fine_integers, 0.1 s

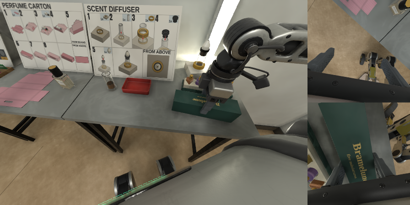R 264 -274 54, 1 0 -100, -82 57 0, 60. L 432 367 255, 0 0 -100, 0 -100 0, 110. Base. Head -20 52. Camera 111 -26 346, 58 -21 -78, -34 -94 0
26439,-27414,5449,-14606,27742,-6,5974,43152,36705,25460,-31412,-11,-6,11000,0,0,0,-3483,8994

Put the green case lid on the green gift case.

26440,-27413,8149,-14604,27754,-11,4970,43151,36713,25457,-31413,-12,-7,11000,-2,3,5,-3458,8991
